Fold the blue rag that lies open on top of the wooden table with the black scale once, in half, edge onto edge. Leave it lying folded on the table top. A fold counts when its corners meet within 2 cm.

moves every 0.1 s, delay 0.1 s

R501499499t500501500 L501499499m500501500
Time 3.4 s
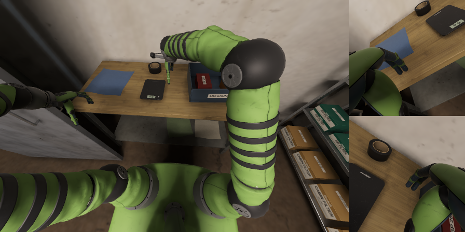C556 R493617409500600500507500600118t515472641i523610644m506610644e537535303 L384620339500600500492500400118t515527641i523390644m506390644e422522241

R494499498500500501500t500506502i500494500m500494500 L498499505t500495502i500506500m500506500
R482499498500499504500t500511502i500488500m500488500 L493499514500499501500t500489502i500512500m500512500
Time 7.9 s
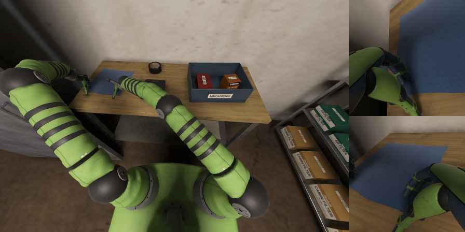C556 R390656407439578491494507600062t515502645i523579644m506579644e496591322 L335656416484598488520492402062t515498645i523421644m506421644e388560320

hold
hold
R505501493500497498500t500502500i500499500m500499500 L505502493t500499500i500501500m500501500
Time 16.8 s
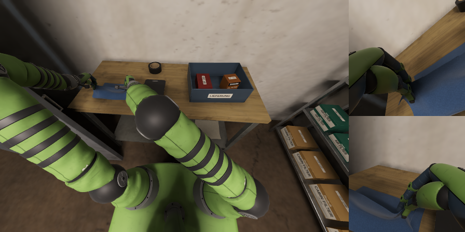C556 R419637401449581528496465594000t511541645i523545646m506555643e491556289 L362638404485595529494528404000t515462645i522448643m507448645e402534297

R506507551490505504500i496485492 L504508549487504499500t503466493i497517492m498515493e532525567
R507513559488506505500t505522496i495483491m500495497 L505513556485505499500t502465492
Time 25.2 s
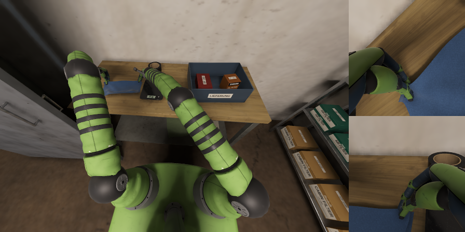C556 R426650442442581513512493599000t516538645i523547643m506549644e503582329 L362651435489599495484493402000t514458645i519449644m505449646e414561341

hold
hold
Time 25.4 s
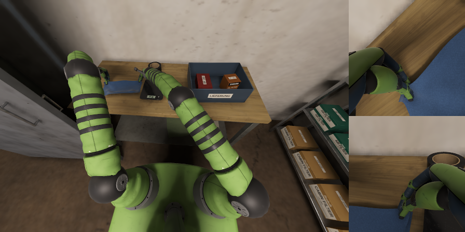C556 R426650442442581513512493599000t516538645i523547643m506549644e503582329 L362651435489599495484493402000t514458645i519449644m505449646e414561341

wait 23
R503500500 L501498499
R504500501 L503498499
L504498498
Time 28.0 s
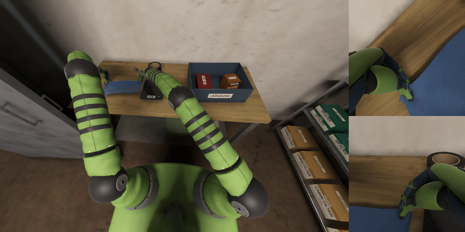C556 R426650442442581513512493599000t516538645i523547643m506549644e503582329 L362651435489599495484493402000t514458645i519449644m505449646e414561341

Rt500509499 L504498498
R503499501t500505500i499497499m500498499
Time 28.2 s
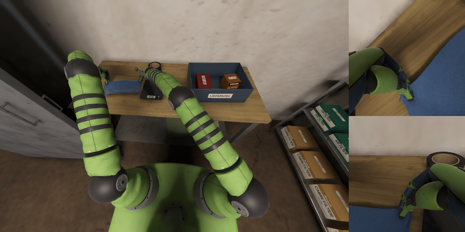C556 R427650442442581513512493599000t516538645i523547643m506549644e503582329 L363651435489599495484493402000t514458645i519449644m505449646e414561341

R503499504t500499500i499500500m500500499
R503499505t499491501i500507501m501505500
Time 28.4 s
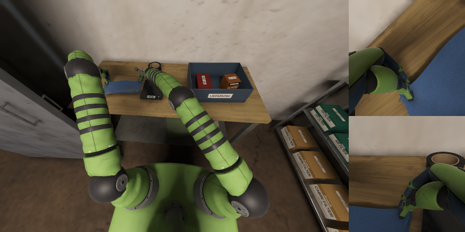C556 R427650443442581513512493599000t516537646i523548643m506549644e503583330 L363651435489599495484493402000t514458645i519449644m505449646e415561341

R502499505t499495500i501503500m501501500
R501498503t499489500i501507500m501507500
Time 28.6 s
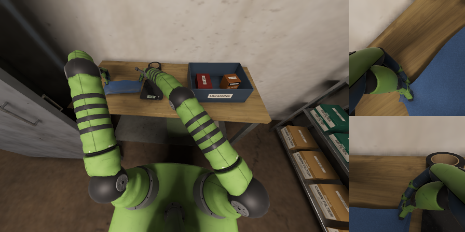C556 R427651444442581513512493599000t515535646i522549643m506550643e504584330 L363651435489599495484493402000t514458645i519449644m505449646e415561341

R501498503t500496500i500502500m500502500
R502499503t500491500i500507500m500507500
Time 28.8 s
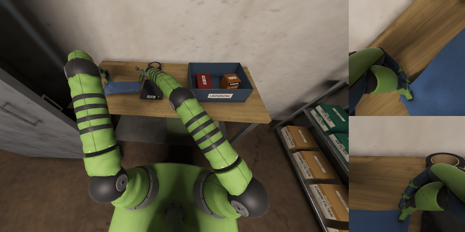C556 R427651445442581513512493599009t515530646i523553643m507554643e504586331 L363651435489599495484493402000t514458645i519449644m505449646e414561341

R502499503t500497500i500502500m500502500
R501499503t500492500i500507500m500507500
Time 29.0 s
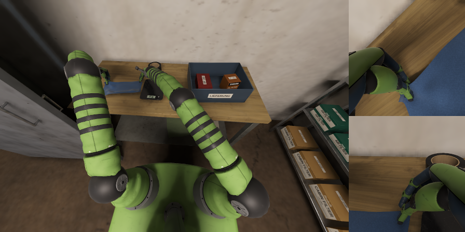C556 R427651446442581513512493599015t515526646i523556643m506556644e504587331 L363651435489599495484493402000t514458645i519449644m505449646e415561341

R501498503t500493500i500506500m500506500
hold
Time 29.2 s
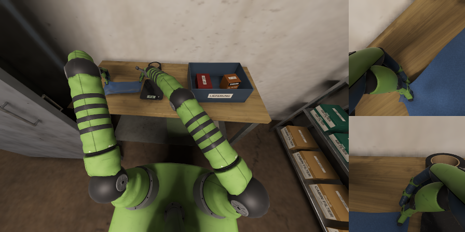C556 R427651446442581513512493599018t515525646i523558643m507558644e504587332 L363651435489599495484493402000t514458645i519449644m505449646e414561341

hold
hold
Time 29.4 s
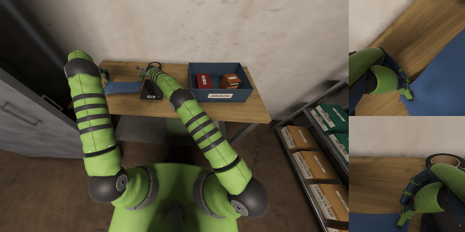C556 R428651447442581513512493599028t515520647i523563643m507563644e504589332 L363651435489599495484493402000t514458645i519449644m505449646e415561341

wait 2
L502499501
L502500503m500518491
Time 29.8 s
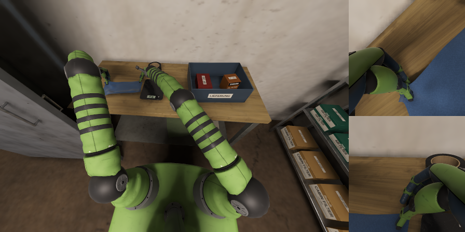C556 R427651447442581513512493599029t515519647i523563643m507563644e504589332 L363651435489599495484493402000t514458645i519449644m505449646e415561341

L503500505t504474494i500518492m500514493
L502500507t502493499i502510496m501507496
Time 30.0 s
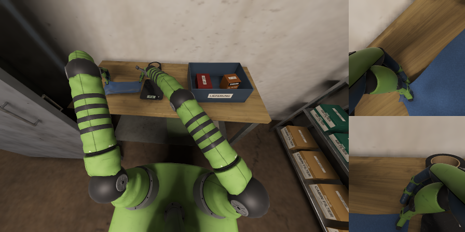C556 R427651447442581513512493599029t515519647i523563643m507563644e504589332 L363651436489599495484493402000t514458645i519449644m504449646e415562342

L502499507t501512501i502498500m502497498
L502499507t501508501i502503500m501502498
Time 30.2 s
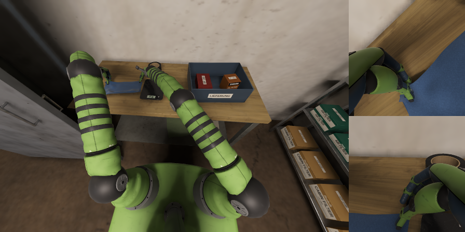C556 R427651447442581513512493599029t515519647i523563643m507563644e504589332 L363651437489599495484493402000t515461645i522449644m505449646e415562342

L502498505t500513501i501497499m501496497
L502498504t500506500i502499500m500499499
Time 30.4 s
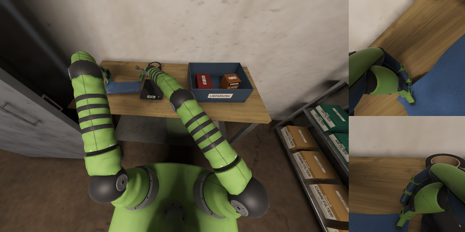C556 R427651447442581513512493599029t515519647i523563643m507563644e504589332 L364651438489599495484493402003t515467646i522450644m506449644e415564343

Lt500508500i500493500m500493500
L501498501i500494500m500494501
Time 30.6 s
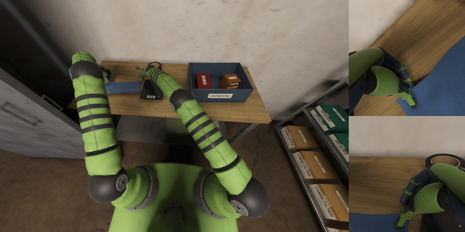C556 R427651447442581513512493599029t515519647i523563643m507563644e504589332 L364651439489599495484493402010t515472646i523447644m506447643e415564343

hold
Li500498500m500498500
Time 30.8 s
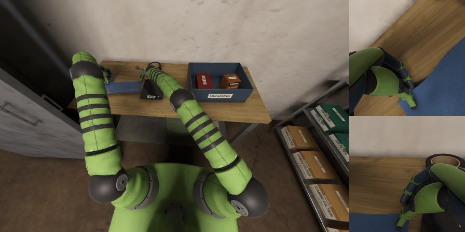C556 R427651447442581513512493599029t515519647i523563643m507563644e504589332 L364651439489599495484493402017t515474646i523443644m506442644e415565344

hold
L501499499
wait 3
L501498501t500504500i500498500m500498500
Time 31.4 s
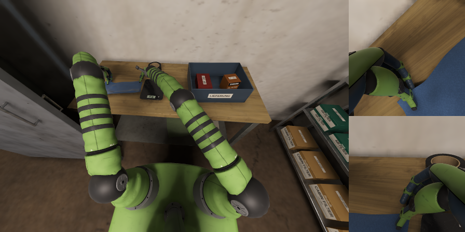C556 R427651447442581513512493599029t515519647i523563643m507563644e504589332 L364651440489599495484493402018t515475646i523442644m506442644e415565344

Rt500498500i500501500m500501500 L501498503
R501498498 L502497504t500507500i500494500m500494500
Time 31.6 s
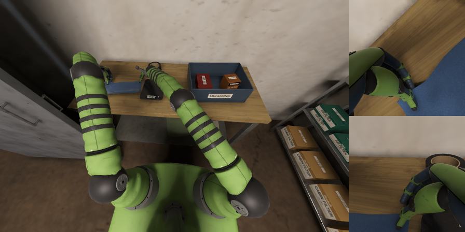C556 R427650447442581513512493599029t515519647i523563643m507563644e504589332 L364651440489599495484493402021t515477647i523441644m506441644e415565344

R501496498t500497500i500503500m500503500 L502496504t500503500i500498500m500498500
R501492498t500497500i500503500m500503500 L502492504t500507500i500494500m500494500
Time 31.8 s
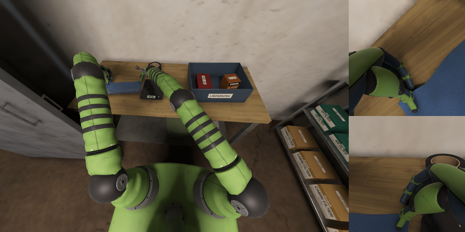C556 R427651447442581513512493599031t515518647i523564643m507564644e504588332 L364651441489599495484493402027t515480647i523438644m506438644e415566344

R502486498t500497500 L502487503t500503500i500498500m500498500
R503476496t500496500i500504500m500504500 L503476499t500507500i500494500m500494500
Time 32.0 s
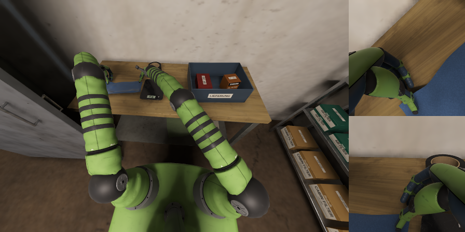C556 R427649447442581513512493599035t515516647i523566643m507566644e504588332 L364650442489599495484493402032t515483647i523436644m506435644e415566344

R505466493i500503500m500503500 L504466494t500502500i500498500m500498500
R509455486t500495499i500505500m500505500 L507454486t500506499i500494500m500494500
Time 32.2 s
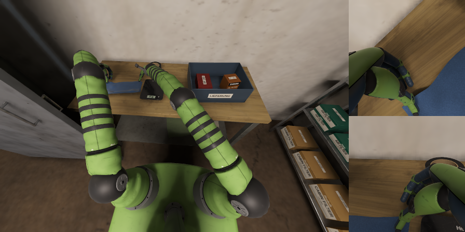C556 R428646446442581513512493599039t515514647i523568643m507568644e505586331 L364646442489599495484493402038t515486647i523433644m506433644e415566344

R514448480t500497500i500502500m499502500 L510448478t500502500i500497500m500497500e509464480
R518446473t500495499i500505500m499505500 L513445470t500506499i500494500m500494500e512457473
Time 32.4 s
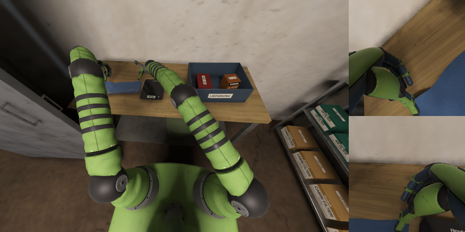C556 R429638444442581513512493599044t515512646i523571643m507571644e505580330 L365639439489599495484493402042t515488646i523430644m506430644e417562342

R521449468t500497500i500502500m500502500 L515448465t500503500i500498500m500498500e513455469
R521457468t500495499i500505500m500505500 L515457466t500506499i500495500m500495500
